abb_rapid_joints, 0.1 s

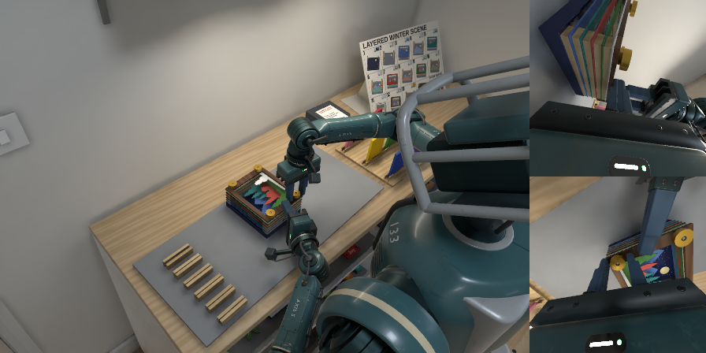R joints 74 34 -75 101 -102 98 78, 452 -125 899, 0 0 -100, 23 97 0, 32. L joints 18 18 -64 112 -44 -41 -25, 444 -74 895, 85 -52 -5, 4 -3 100, 0. Torso joints 362. Base. Camera 9 515 1694, 48 -55 -69, -73 -68 3
T_ROB_R: MoveAbsJ [74.3,34.0,-75.5,101.4,-101.7,98.0,78.0], vmax, fine, tool0;
T_ROB_R: g_MoveTo 32.2;
T_ROB_L: MoveAbsJ [17.9,17.7,-63.7,112.3,-44.2,-40.5,-24.8], vmax, fine, tool0;
T_ROB_L: g_MoveTo 0.0;
Set_torso [362.1];
Set_base [0.0,0.0,0.0];

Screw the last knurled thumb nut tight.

T_ROB_R: MoveAbsJ [75.3,34.2,-77.0,101.4,-101.0,97.0,52.2], vmax, fine, tool0;
T_ROB_L: MoveAbsJ [18.0,17.8,-64.0,112.0,-43.2,-41.0,-25.3], vmax, fine, tool0;
T_ROB_L: g_MoveTo 0.5;
